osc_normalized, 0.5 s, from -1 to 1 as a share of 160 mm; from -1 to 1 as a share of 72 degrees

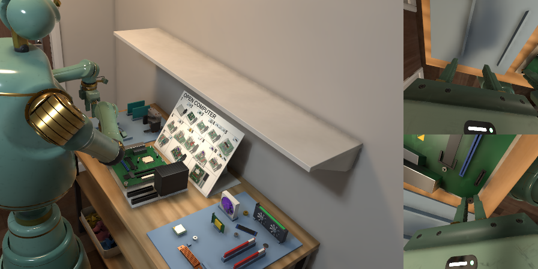R 353 128 44, 0 0 -100, -82 -58 0, 15. L 383 360 131, 0 0 -100, 0 -100 0, 58. Base. Camera -188 -1030 964, 58 62 -53, 78 -62 11

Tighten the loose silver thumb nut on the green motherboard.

[0.001, 0.000, 0.006, 0.001, 0.001, -0.005, 0.45, 0.000, 0.000, 0.000, 0.000, 0.000, 0.000, -0.05, 0.000, 0.000, 0.000]
